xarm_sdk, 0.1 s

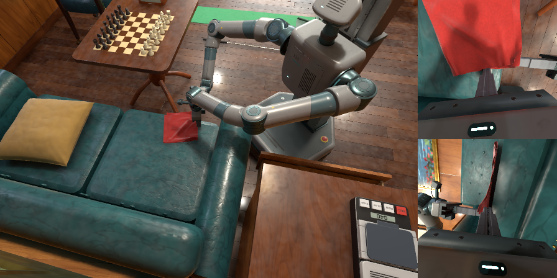R 559 -303 449, 71 70 7, 5 5 -100, 2. L 587 -221 463, 1 0 -100, -53 -85 0, 0. Camera 885 471 1604, -22 -44 -87, -85 52 -5
right.set_servo_cartesian([559.3, -303.4, 449.4, -86.1, 0.0, -45.5])
right.set_gripper_position(10)
left.set_servo_cartesian([587.2, -220.7, 463.1, -179.8, -0.2, -31.8])
left.set_gripper_position(0)

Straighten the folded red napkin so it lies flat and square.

right.set_servo_cartesian([556.6, -304.1, 449.5, -86.1, -0.1, -45.5])
right.set_gripper_position(0)
left.set_servo_cartesian([586.8, -220.9, 461.1, -179.9, -0.3, -31.9])
